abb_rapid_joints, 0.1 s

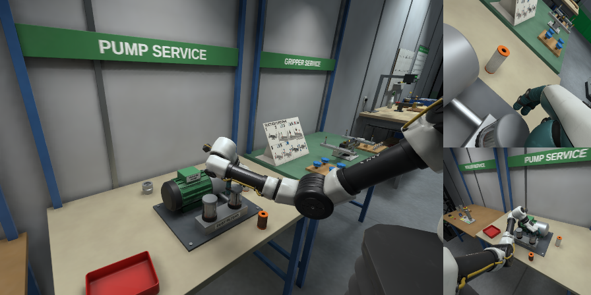R joints 35 13 64 -26 -109 100, 480 -447 137, 0 0 -100, -42 -91 0, 76, tips 14 1 124, 24 91 126, 7 91 126, -10 42 59, -22 41 53. Torso joints 452. Base. Camera 313 298 593, 28 -89 -35, -95 -32 4
MoveAbsJ [34.6,13.3,64.3,-26.0,-108.6,99.7], vmax, fine, tool0;
g_MoveTo 75.7;
Set_thumb [14.0,0.7,124.5];
Set_index [23.9,91.3,125.6];
Set_middle [6.8,91.4,125.5];
Set_ring [-9.9,41.5,58.7];
Set_little [-21.9,40.6,53.4];
Set_torso [452.4];
Set_base [0.0,0.0,0.0];

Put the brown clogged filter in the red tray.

MoveAbsJ [31.1,14.4,74.6,-26.1,-110.9,91.1], vmax, fine, tool0;
g_MoveTo 77.2;
Set_thumb [15.0,0.7,124.5];
Set_index [23.8,92.1,125.4];
Set_middle [6.7,92.5,125.3];
Set_ring [-10.0,40.5,63.4];
Set_little [-21.9,40.6,56.4];
Set_base [0.1,0.0,0.0];
